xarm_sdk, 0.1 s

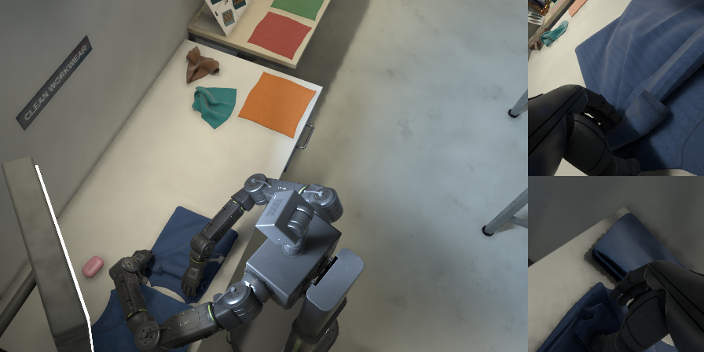R 310 215 831, -3 8 -100, -29 95 8, 45, tips 13 10 104, 18 68 105, 4 68 105, -11 69 102, -24 70 92. L 509 277 831, -1 5 -100, -29 95 5, 45, tips 13 -11 104, 18 -68 105, 3 -68 105, -11 -68 102, -23 -70 92. Base. Camera -182 487 2641, 29 -39 -87, -77 -64 3
right.set_servo_cartesian([309.7, 214.7, 830.8, 175.3, -0.3, -163.0])
right.set_gripper_position(473)
right.move_thumb(12.6, 10.5, 104.4)
right.move_index(18.0, 67.7, 105.3)
right.move_middle(3.6, 68.1, 105.4)
right.move_ring(-10.8, 68.6, 102.1)
right.move_little(-23.7, 70.3, 92.1)
left.set_servo_cartesian([509.3, 277.1, 831.2, 177.1, 0.1, -162.9])
left.set_gripper_position(476)
left.move_thumb(12.8, -10.5, 104.0)
left.move_index(17.6, -68.2, 105.1)
left.move_middle(2.8, -68.4, 105.1)
left.move_ring(-10.9, -68.2, 102.3)
left.move_little(-23.4, -70.2, 91.8)
base.move(0.0, 0.0, 0.0)

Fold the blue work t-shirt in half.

right.set_servo_cartesian([307.6, 221.3, 835.1, 176.2, -0.2, -163.0])
right.set_gripper_position(460)
right.move_thumb(12.6, 11.4, 104.3)
right.move_index(17.2, 67.5, 105.6)
right.move_middle(3.8, 67.8, 105.4)
right.move_ring(-10.9, 69.0, 102.0)
right.move_little(-23.6, 69.5, 92.3)
left.set_servo_cartesian([508.2, 283.5, 835.3, 177.6, 0.0, -162.8])
left.set_gripper_position(473)
left.move_thumb(12.9, -10.9, 104.5)
left.move_index(17.6, -67.8, 105.5)
left.move_middle(2.6, -68.3, 105.1)
left.move_ring(-10.6, -67.4, 103.1)
left.move_little(-23.4, -70.3, 91.8)
base.move(0.0, -0.1, 0.0)
